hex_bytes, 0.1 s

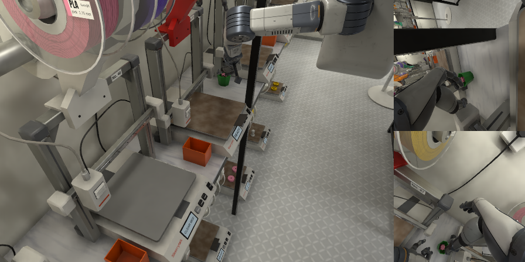R 52 336 1111, 0 100 0, -91 0 42, 96, tips 15 -12 123, 21 106 124, 4 106 125, -13 107 122, -28 104 102. L 106 616 1090, -55 65 52, -81 -27 -52, 29, tips 15 -25 124, 23 -69 126, 6 -69 125, -10 -40 66, -21 -39 59. Camera 682, -1 67 75, 100 2 0

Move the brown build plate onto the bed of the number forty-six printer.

8018008008008008000008008008008008008008008008008008008008008008008C288877479B7D58CDABA800800800800800800800800800800800800800800800
